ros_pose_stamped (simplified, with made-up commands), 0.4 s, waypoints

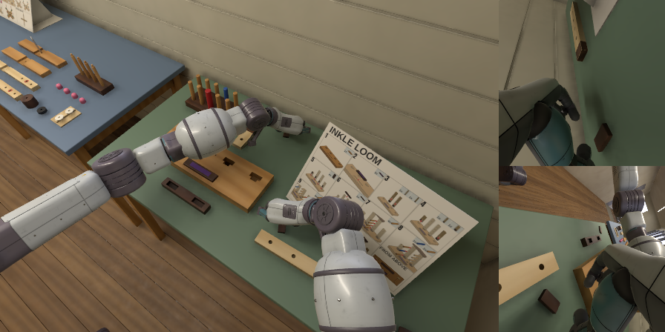R 773 -226 860, 45 21 -87, -41 91 1, 25, tips 24 26 133, 25 90 135, 9 55 92. L 1135 -52 821, 66 25 -71, -36 93 -1, 28, tips 24 -25 133, 25 -92 135, 8 -54 93. Base. Camera 408 -381 1637, 47 35 -81, 57 -82 -3
right_pose: {position: {x: 0.7729, y: -0.2265, z: 0.8595}, orientation: {x: -0.200, y: 0.946, z: 0.059, w: 0.249}}
right_gripper: {position: 0.0255}
right_thumb: {thumb_x: 0.0238, thumb_y: 0.0262, thumb_z: 0.1330}
right_index: {index_x: 0.0247, index_y: 0.0897, index_z: 0.1354}
right_middle: {middle_x: 0.0087, middle_y: 0.0545, middle_z: 0.0925}
left_pose: {position: {x: 1.1352, y: -0.0517, z: 0.8206}, orientation: {x: -0.168, y: 0.908, z: 0.066, w: 0.378}}
left_gripper: {position: 0.0281}
left_thumb: {thumb_x: 0.0245, thumb_y: -0.0245, thumb_z: 0.1332}
left_index: {index_x: 0.0248, index_y: -0.0916, index_z: 0.1348}
left_middle: {middle_x: 0.0084, middle_y: -0.0543, middle_z: 0.0932}
base: {forward: 0.0000, left: 0.0000, turn_left: 0.000}

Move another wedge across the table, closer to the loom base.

right_gripper: {position: 0.0252}
right_thumb: {thumb_x: 0.0240, thumb_y: 0.0259, thumb_z: 0.1328}
right_index: {index_x: 0.0245, index_y: 0.0896, index_z: 0.1355}
right_middle: {middle_x: 0.0087, middle_y: 0.0538, middle_z: 0.0922}
left_pose: {position: {x: 1.1394, y: -0.0396, z: 0.7871}, orientation: {x: -0.168, y: 0.908, z: 0.073, w: 0.377}}
left_gripper: {position: 0.0279}
left_thumb: {thumb_x: 0.0245, thumb_y: -0.0245, thumb_z: 0.1331}
left_index: {index_x: 0.0249, index_y: -0.0918, index_z: 0.1349}
left_middle: {middle_x: 0.0089, middle_y: -0.0547, middle_z: 0.0926}
base: {forward: 0.0001, left: -0.0001, turn_left: 0.000}
